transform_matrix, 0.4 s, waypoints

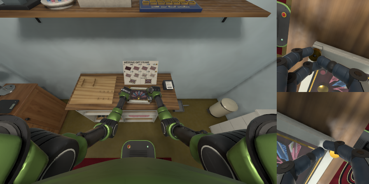R 608 -120 873, -8 -3 -100, -86 -50 8, 11, tips 0 -6 142, 12 9 144, -12 36 148. L 608 118 872, -7 0 -100, 98 18 -7, 0, tips 0 -1 137, 12 -25 147, -12 -5 142. Base. Head 0 57. Camera 115 0 1787, 53 0 -85, 0 -100 0
right matrix: 0.497 -0.864 -0.080 0.608 -0.868 -0.496 -0.028 -0.120 -0.016 0.084 -0.996 0.873; gripper: 0.011; thumb: 0.000 -0.006 0.142; index: 0.012 0.009 0.144; middle: -0.012 0.036 0.148
left matrix: -0.183 0.981 -0.069 0.608 0.983 0.184 0.002 0.118 0.015 -0.068 -0.998 0.872; gripper: 0.000; thumb: 0.000 -0.001 0.137; index: 0.012 -0.025 0.147; middle: -0.012 -0.005 0.142
base: 0.000 0.000 0.000
head: -0.002 1.001

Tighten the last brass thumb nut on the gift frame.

right matrix: 0.507 -0.861 -0.043 0.614 -0.862 -0.506 -0.027 -0.121 0.001 0.051 -0.999 0.862; gripper: 0.044; thumb: 0.000 -0.033 0.145; index: 0.012 0.033 0.147; middle: -0.012 0.034 0.147
left matrix: -0.182 0.982 -0.046 0.615 0.983 0.182 0.000 0.119 0.009 -0.045 -0.999 0.866; gripper: 0.038; thumb: 0.000 0.029 0.145; index: 0.012 -0.033 0.146; middle: -0.012 -0.032 0.147
base: 0.000 0.000 0.001
